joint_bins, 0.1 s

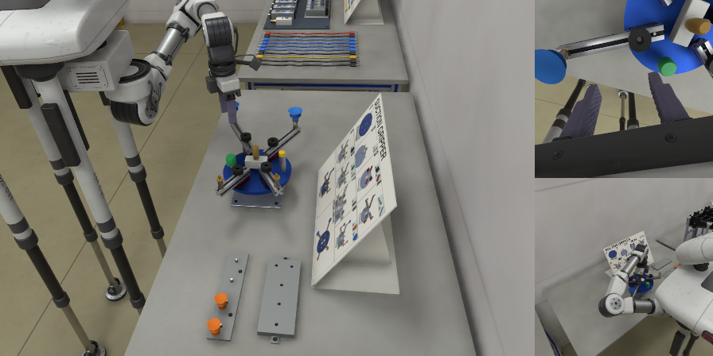R joints -70 113 56 135 51 95 82, 503 -41 211, 0 0 -100, 41 -91 0, 54. Torso joints 595. Base. Camera 661 -1060 820, -5 77 -63, 100 2 -5

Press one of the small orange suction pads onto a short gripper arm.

146 127 131 125 131 129 113 126 127 128 128 128
